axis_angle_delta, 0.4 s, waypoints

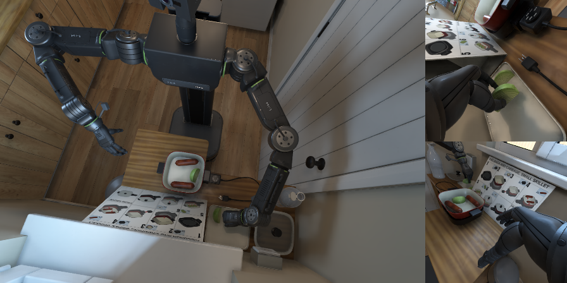R 382 -227 195, -17 38 -91, 91 41 0, 81, tips 13 -10 103, 18 89 104, 3 89 105, -10 90 102, -24 88 86. L 622 276 64, 21 14 -97, -3 99 14, 14, tips 13 -21 104, 13 -58 106, 5 -37 53, -8 -35 48, -18 -34 43. Base. Camera 581 132 1007, -30 1 -95, -15 99 6

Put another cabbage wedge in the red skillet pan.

right position: 0.0 0.0 0.0; thumb: 0.0 0.0 0.0; middle: 0.0 0.0 0.0; little: 0.1 -0.1 0.0
left position: 0.0 -0.1 0.5; rotation: -0.40 0.90 0.15 0.2; gripper: 0.0; thumb: 0.1 -1.0 -0.2; index: 0.1 1.0 -0.3; middle: 0.0 -0.1 0.0; ring: -0.1 -0.1 -0.1; little: 0.0 -0.1 -0.1
base: 0.0 0.0 0.0
